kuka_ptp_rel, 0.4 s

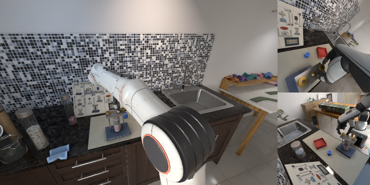R joints -22 11 84 -63 91 52, 638 100 196, -1 1 -100, 61 -79 -1, 22, tips 21 36 177, 21 97 178, 9 62 106, -14 57 93, -30 56 85. Torso joints 430. Camera 30 136 618, 86 -20 -46, -23 -97 0

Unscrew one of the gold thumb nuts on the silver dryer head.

GRIP(11.3)
SET_thumb({thumb_x 0.1, thumb_y 6.6, thumb_z 0.0})
SET_index({index_x 0.2, index_y -4.5, index_z 0.2})
